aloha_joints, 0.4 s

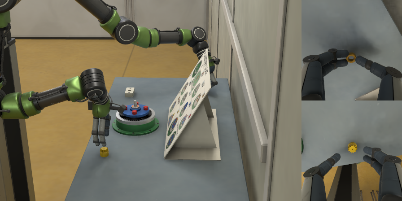R joints -9 -20 128 39 -97 110, 327 -109 70, 0 0 -100, -3 -100 0, 53, tips 0 -36 145, 12 35 146, -12 34 147. L joints 32 38 46 40 -77 96, 637 493 21, 0 0 -100, 71 -70 0, 14, tips 0 16 129, 12 -15 131, -12 -15 131. Torso joints 668. Base. Camera 748 -1570 852, -16 91 -39, 99 16 -2
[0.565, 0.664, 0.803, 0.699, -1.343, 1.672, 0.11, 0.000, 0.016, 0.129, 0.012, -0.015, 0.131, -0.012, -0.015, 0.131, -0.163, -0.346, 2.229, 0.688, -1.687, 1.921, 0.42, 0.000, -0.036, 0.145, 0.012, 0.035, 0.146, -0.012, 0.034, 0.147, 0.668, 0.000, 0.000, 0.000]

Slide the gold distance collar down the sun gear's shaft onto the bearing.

[0.573, 0.538, 1.081, 0.683, -1.467, 1.764, 0.00, 0.000, 0.013, 0.128, 0.012, -0.012, 0.129, -0.012, -0.012, 0.129, -0.163, -0.346, 2.229, 0.689, -1.687, 1.921, 0.42, 0.000, -0.035, 0.145, 0.012, 0.035, 0.147, -0.012, 0.034, 0.147, 0.668, 0.000, 0.000, 0.000]
